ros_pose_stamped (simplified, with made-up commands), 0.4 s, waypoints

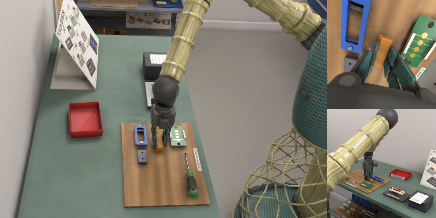R 753 42 43, 0 0 -100, -100 7 0, 24. Base. Camera 1035 1084 1066, -20 -75 -63, -98 18 10
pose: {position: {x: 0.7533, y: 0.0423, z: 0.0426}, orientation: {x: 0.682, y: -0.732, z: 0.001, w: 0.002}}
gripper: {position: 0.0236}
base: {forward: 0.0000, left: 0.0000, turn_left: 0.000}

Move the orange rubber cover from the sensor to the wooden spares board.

pose: {position: {x: 0.7534, y: 0.0414, z: 0.0320}, orientation: {x: 0.684, y: -0.730, z: 0.000, w: 0.001}}
gripper: {position: 0.0202}
